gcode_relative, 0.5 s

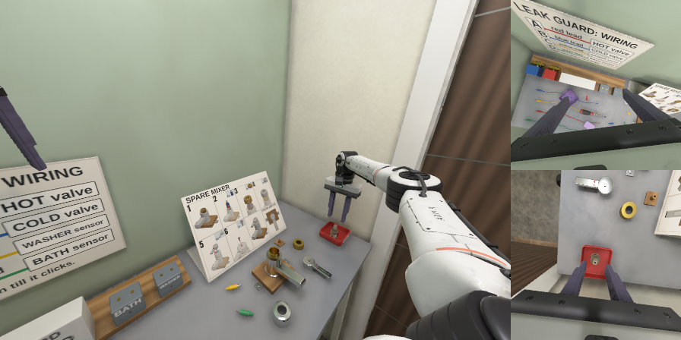R 330 -766 117, 1 0 -100, 100 -5 1, 45. L 567 63 459, 31 -8 -95, 33 -93 18, 128. Base. Camera 136 -66 554, 66 -67 -33, -71 -70 0

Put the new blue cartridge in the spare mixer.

T1 G91 G1 X8.5 Y70.3 Z24.9 A-0.1 B0.0 C-2.2 S45.4
